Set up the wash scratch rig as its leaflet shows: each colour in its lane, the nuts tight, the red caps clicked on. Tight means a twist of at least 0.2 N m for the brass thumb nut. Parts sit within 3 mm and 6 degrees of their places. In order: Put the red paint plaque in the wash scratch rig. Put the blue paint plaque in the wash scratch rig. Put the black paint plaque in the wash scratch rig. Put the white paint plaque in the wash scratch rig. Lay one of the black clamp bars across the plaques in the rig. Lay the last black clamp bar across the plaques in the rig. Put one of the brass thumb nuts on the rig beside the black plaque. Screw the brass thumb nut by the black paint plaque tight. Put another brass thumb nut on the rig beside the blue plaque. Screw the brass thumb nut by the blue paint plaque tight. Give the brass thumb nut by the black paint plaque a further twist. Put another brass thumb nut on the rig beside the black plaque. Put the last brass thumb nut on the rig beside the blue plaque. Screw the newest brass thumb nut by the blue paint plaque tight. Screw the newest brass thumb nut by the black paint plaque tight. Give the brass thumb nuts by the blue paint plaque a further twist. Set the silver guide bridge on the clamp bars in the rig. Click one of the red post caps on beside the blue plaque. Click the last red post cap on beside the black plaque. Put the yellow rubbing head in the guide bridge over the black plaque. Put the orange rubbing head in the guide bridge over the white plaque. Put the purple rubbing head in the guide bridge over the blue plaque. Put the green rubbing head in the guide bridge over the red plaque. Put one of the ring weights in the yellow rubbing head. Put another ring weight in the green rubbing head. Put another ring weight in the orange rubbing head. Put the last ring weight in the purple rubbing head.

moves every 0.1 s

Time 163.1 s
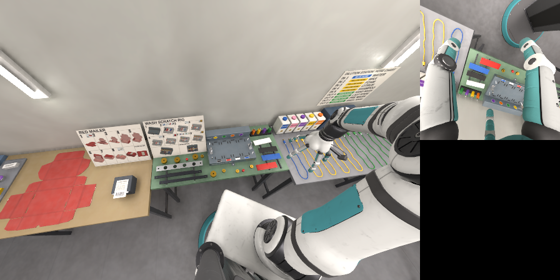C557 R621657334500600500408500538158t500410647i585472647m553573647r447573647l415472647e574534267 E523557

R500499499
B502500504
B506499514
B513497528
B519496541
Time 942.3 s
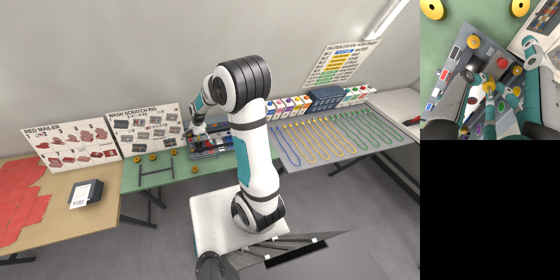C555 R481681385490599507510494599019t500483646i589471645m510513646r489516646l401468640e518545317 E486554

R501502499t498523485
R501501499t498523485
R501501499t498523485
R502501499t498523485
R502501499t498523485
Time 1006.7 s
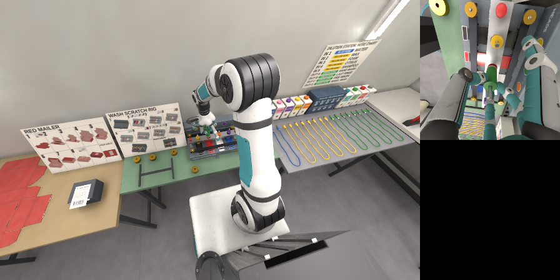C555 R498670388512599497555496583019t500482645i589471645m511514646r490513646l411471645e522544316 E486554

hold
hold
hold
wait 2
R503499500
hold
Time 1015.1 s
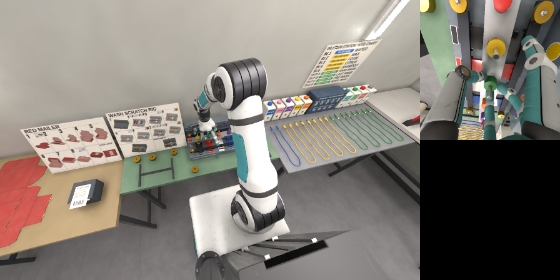C555 R499683389512599497555496583029t500477645i589471645m513518646r487517646l411471645e519549323 E486554

Rt500500501i502499499l498499499
Ri509497495r499502500l491497495
R501498500i513496492l487496493
Ri512496493l488496493
R502497499t500499500i510497493l490497493
Ri510497493m500500501r499501501l491497493
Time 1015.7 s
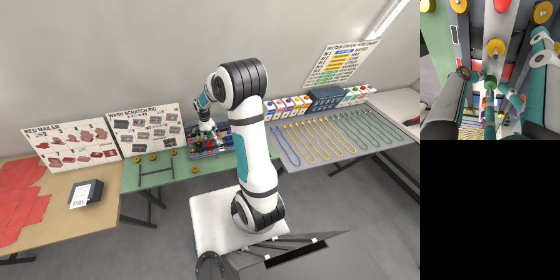C555 R498682389512599497555496583031t500477646i601467638m514519646r486519646l398467638e519549323 E486554

Ri509497493l492497493
Rt500499500l493498494
Ri504498496
Rl497499498
R501496499i502499498
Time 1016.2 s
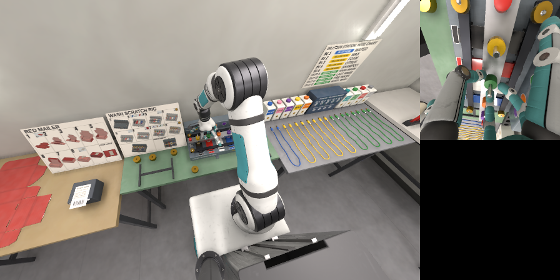C555 R499682389512599497555496583033t500476646i611464630m515520647r485520647l388464630e519549323 E486554

R502490499
R501481498
R500472496
R497468489500499500500
R492471479500497501500
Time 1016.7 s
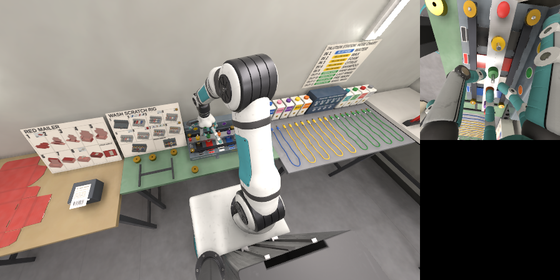C555 R498671386512599497554496584033t500476646i613463629m515520647r485520647l387464629e521543316 E486554

R490480474499494501500
R491491476499489501500
R492499479499485502500
R491501479499484503500
R491501478500484503500
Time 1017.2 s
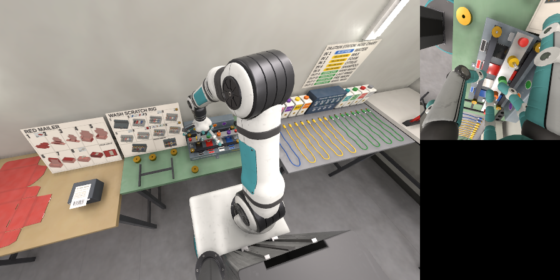C555 R493666376510599498538498592033t500475646i613463629m515520647r485520647l387464629e523538306 E486554

R492502477500484503500
R492502476499484503500
R491503476499484502500
R491503476499484502500
R491503476499484503500
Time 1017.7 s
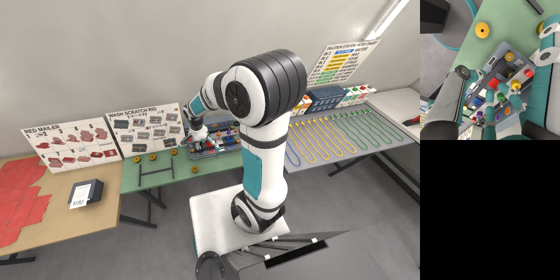C555 R487668362506600500505500600033t500475646i613463629m515520647r485520647l387464629e523536299 E486554

R491502476500484503500
R491502477500484503500
R491503478499485502500
R492505479499485502500
R493512479499487502500
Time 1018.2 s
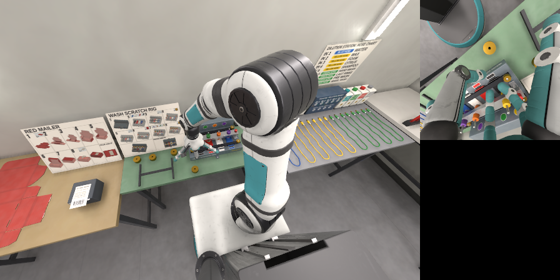C555 R481670350501600500476500597033t500475646i613463629m515520647r485520647l387464629e524534294 E486554

R493523479500492502500
R494530480
R495530485
R498525490
R499517494
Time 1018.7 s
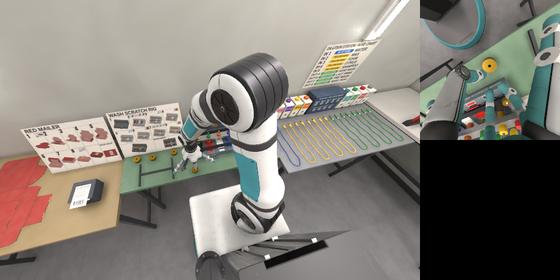C555 R478685341500600500469500595033t500475646i613463629m515520647r485520647l387464629e516537299 E486554

R500509497
hold
R501500499
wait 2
Rt500497501i499501501m501502500r499502500l501500500
Rt500483505i493502506m510514504r490514504l506502505
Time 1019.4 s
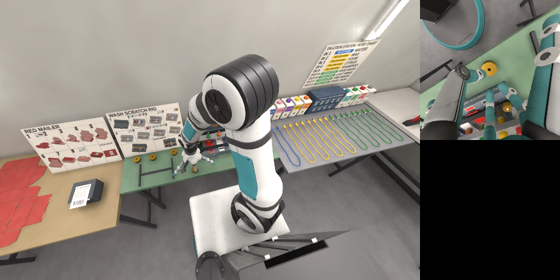C555 R478687340500600500469500595035t500474647i612463629m515520647r485521647l389464630e515538301 E486554

Rt500461506i484505512m523533505r477532505l516505511
Rt500447501i477508515m533546501r467545501l522507514
Rt500452496i479507513m530541496r470541496l521507513
Rt500470494m519526494
Rt500486496i493502503
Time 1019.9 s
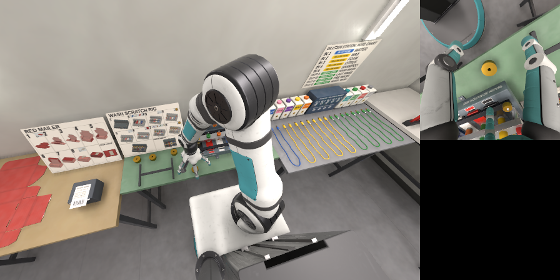C555 R478687340500600500469500595158t500413647i588472646m551570648r449570648l412472646e515538301 E486554

Ri497501501l503501501
hold
hold
R501500500t500509500i497501500m498498500r502498500l503501500
R502503500500499500500t500513500i493502500m496495500r504495500l506502500
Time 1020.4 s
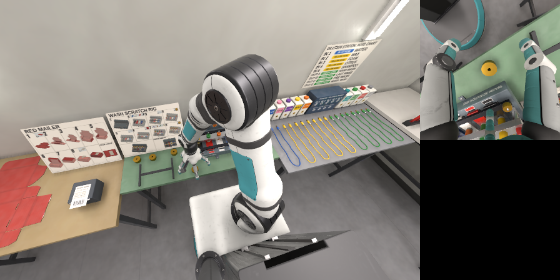C555 R478688340500600500469500595158t500414647i584473647m551571647r448571647l416473647e515538301 E486554

R502505500t500512500i491503500m495492500r506492500l509503500
R501505500t500509500i490503500m494492500r506491500l510503500
R501504499t500506500i490503500m494492500r506491500l510503500
R502504499i490503500m494492500r506492500l511503500
R502505499t500504500i489504500m494492500r506492500l510503500
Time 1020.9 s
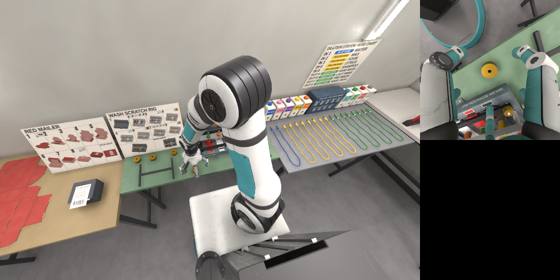C555 R478691340500600500468500595129t500427647i569478647m542559647r457558647l432478647e513539303 E486554

R502505499t500504500i489504500m494492500r506492500l510503500
R501505500t500506500i489504500m494492500r506492500l510504500
R502505500t500507500i489503500m494491500r506491500l511504500
R502505500t500508500i489503500m494491500r506491500l511504500
R502504499t500508500i489503500m494491500r507491500l511503500
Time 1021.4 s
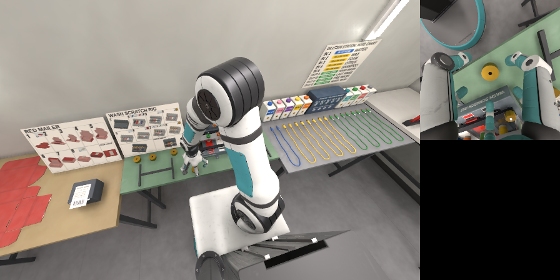C555 R478694340500600500468500595102t500437647i553483647m534546647r466546647l447483647e511541305 E486554

R501504500t500508500i489504500m493491500r507491500l511503500
R501505500t500508500i489504500m493491500r507491500l511503500
R501505500t500509500i488504500m493490500r507490500l511504500
R502504499t500510500i489503500m493490500r507490500l511504500
R502504499t500511500i495502500m496495500r504495500l505502500
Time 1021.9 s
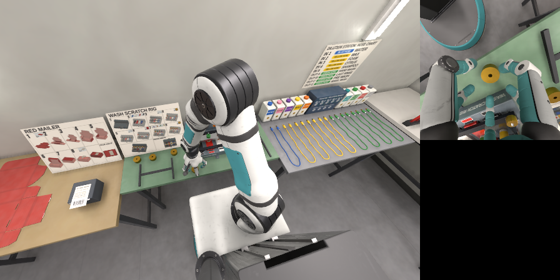C555 R479697341500600500468500595071t500450647i537488647m524533647r476533647l462488647e509543307 E486554

R501505499t500511500i496501500m496495500r504495500l505502500
R501505500t500511500
R501504500t500504499i493502498m495493498r505494498l507502498
R502504499t500501500i499500500m499499500r501499500l501500500
R502505499t500502500
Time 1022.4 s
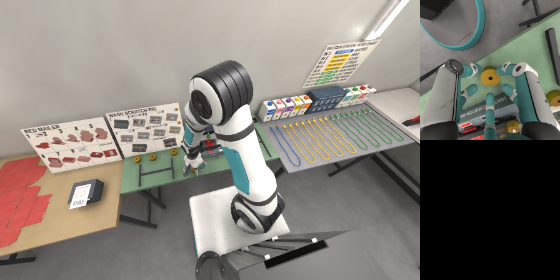C555 R479700341500600500468500595056t500460647i532489646m520528647r480528646l467489646e508544309 E486554

R501505499t500507499i494502498m496495498r504495498l506502498
R500505499t500501500i501500500m501501500r499501500l499500500
R501505499t500501500i500501500m500500499r500500499l501500500
R501504500i504499501m503503501r497503501l496499501
R500504500
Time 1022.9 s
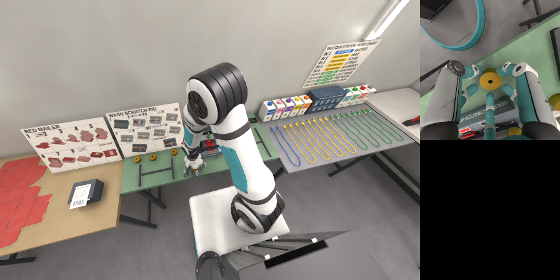C555 R479703341500600500468500595054t500464647i533490646m520528646r480528646l467489646e506546311 E486554

R501505499
R501505499
R501504499
R501503499
R501502499
